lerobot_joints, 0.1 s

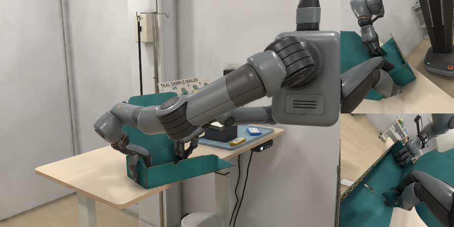R joints 0 42 -39 127 9 -60 4, 474 -142 934, 26 -23 -94, 71 71 2, 0, tips 15 39 122, 24 52 124, 6 52 123, -13 52 120. L joints 56 28 -55 64 98 -82 -87, 565 57 912, 0 0 -100, 55 83 0, 14, tips 15 -31 124, 25 -60 124, 6 -63 124, -16 -87 122. Torso joints 766. Base. Camera 14 1154 1392, 36 -91 -21, -93 -36 -3
{"right_j1.pos": 0.2, "right_j2.pos": 41.9, "right_j3.pos": -38.7, "right_j4.pos": 126.6, "right_j5.pos": 8.9, "right_j6.pos": -60.1, "right_j7.pos": 4.3, "right_grip.pos": 0, "right_thumb_x.pos": 14.8, "right_thumb_y.pos": 38.8, "right_thumb_z.pos": 122.1, "right_index_x.pos": 23.9, "right_index_y.pos": 51.6, "right_index_z.pos": 124.4, "right_middle_x.pos": 5.6, "right_middle_y.pos": 51.7, "right_middle_z.pos": 122.7, "right_ring_x.pos": -13.0, "right_ring_y.pos": 51.6, "right_ring_z.pos": 119.5, "left_j1.pos": 56.1, "left_j2.pos": 27.9, "left_j3.pos": -55.4, "left_j4.pos": 63.8, "left_j5.pos": 98.4, "left_j6.pos": -82.0, "left_j7.pos": -87.4, "left_grip.pos": 14, "left_thumb_x.pos": 15.0, "left_thumb_y.pos": -31.5, "left_thumb_z.pos": 123.5, "left_index_x.pos": 24.7, "left_index_y.pos": -60.2, "left_index_z.pos": 123.8, "left_middle_x.pos": 5.6, "left_middle_y.pos": -63.4, "left_middle_z.pos": 123.8, "left_ring_x.pos": -16.1, "left_ring_y.pos": -86.6, "left_ring_z.pos": 122.1, "t1.pos": 766.1, "forward.pos": 0.0, "left.pos": 0.0, "turn_left.pos": 0.0}

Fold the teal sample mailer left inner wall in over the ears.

{"right_j1.pos": 0.4, "right_j2.pos": 41.5, "right_j3.pos": -39.3, "right_j4.pos": 124.6, "right_j5.pos": 9.7, "right_j6.pos": -59.3, "right_j7.pos": 4.0, "right_grip.pos": 0, "right_thumb_x.pos": 21.8, "right_thumb_y.pos": 70.9, "right_thumb_z.pos": 105.5, "right_index_x.pos": 21.9, "right_index_y.pos": 29.8, "right_index_z.pos": 112.6, "right_middle_x.pos": 5.6, "right_middle_y.pos": 43.5, "right_middle_z.pos": 118.8, "right_ring_x.pos": -13.1, "right_ring_y.pos": 49.5, "right_ring_z.pos": 118.8, "left_j1.pos": 56.5, "left_j2.pos": 27.2, "left_j3.pos": -55.4, "left_j4.pos": 62.2, "left_j5.pos": 98.4, "left_j6.pos": -82.2, "left_j7.pos": -88.1, "left_grip.pos": 41, "left_thumb_x.pos": 9.6, "left_thumb_y.pos": -3.0, "left_thumb_z.pos": 124.2, "left_index_x.pos": 24.2, "left_index_y.pos": -57.2, "left_index_z.pos": 123.1, "left_middle_x.pos": 5.6, "left_middle_y.pos": -56.2, "left_middle_z.pos": 124.8, "left_ring_x.pos": -15.2, "left_ring_y.pos": -76.5, "left_ring_z.pos": 123.0, "t1.pos": 765.1, "forward.pos": -0.1, "left.pos": 0.0, "turn_left.pos": -0.1}
